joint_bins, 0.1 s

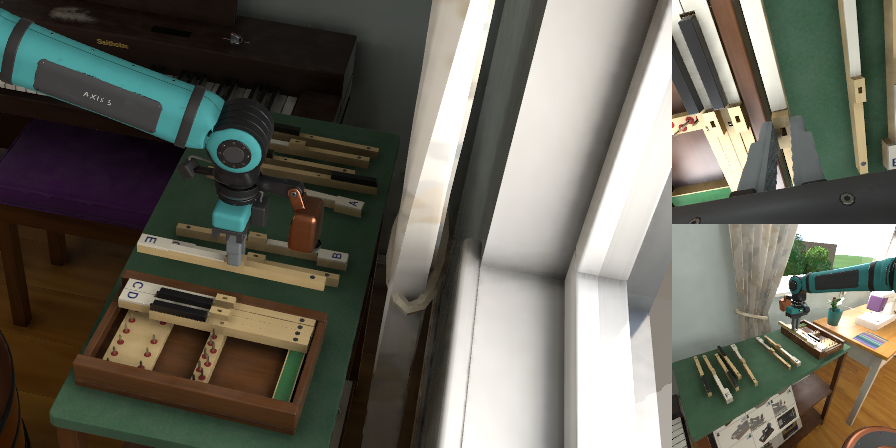R joints 16 8 98 0 74 5, 702 -187 113, 0 1 -100, 36 93 1, 13. Camera 577 -1300 1137, 18 74 -65, 98 -17 9

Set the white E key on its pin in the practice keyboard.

135 128 128 128 128 121 1
